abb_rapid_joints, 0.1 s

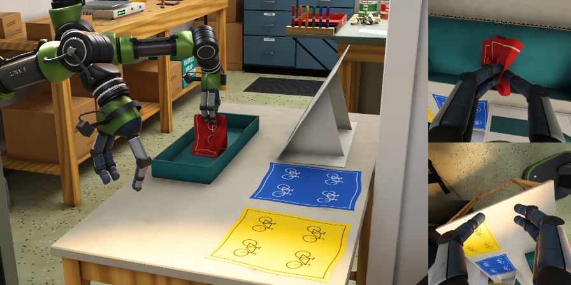R joints -1 -2 110 -13 -70 -161, 511 -237 198, 0 0 -100, -95 31 0, 50, tips 0 -34 146, 12 33 147, -12 33 147. L joints 27 2 90 -31 -78 -114, 435 449 101, 0 -10 -99, 0 99 -10, 0, tips 0 13 144, 12 -2 145, -12 -1 146. Torso joints 785. Base. Camera 1006 -1127 621, -32 89 -34, 94 33 -1
T_ROB_R: MoveAbsJ [-0.9,-2.0,110.2,-12.9,-70.1,-160.8], vmax, fine, tool0;
T_ROB_R: g_MoveTo 49.6;
T_ROB_R: Set_thumb [0.0,-34.1,145.6];
T_ROB_R: Set_index [11.5,32.6,146.5];
T_ROB_R: Set_middle [-11.5,32.6,147.0];
T_ROB_L: MoveAbsJ [26.9,2.4,90.1,-31.1,-77.5,-114.1], vmax, fine, tool0;
T_ROB_L: g_MoveTo 0.0;
T_ROB_L: Set_thumb [0.0,12.5,143.9];
T_ROB_L: Set_index [11.5,-1.9,145.2];
T_ROB_L: Set_middle [-11.5,-1.3,145.5];
Set_torso [784.9];
Set_base [0.0,0.0,0.0];

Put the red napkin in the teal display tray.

T_ROB_R: g_MoveTo 50.0;
T_ROB_R: Set_thumb [0.0,-34.7,145.3];
T_ROB_R: Set_index [11.5,32.7,146.5];
T_ROB_R: Set_middle [-11.5,32.9,147.0];
T_ROB_L: MoveAbsJ [30.8,4.8,86.6,-29.2,-75.0,-117.2], vmax, fine, tool0;
T_ROB_L: Set_thumb [0.0,8.6,142.5];
T_ROB_L: Set_index [11.5,0.6,144.3];
T_ROB_L: Set_middle [-11.5,1.5,144.2];
Set_base [0.0,-0.1,0.0];
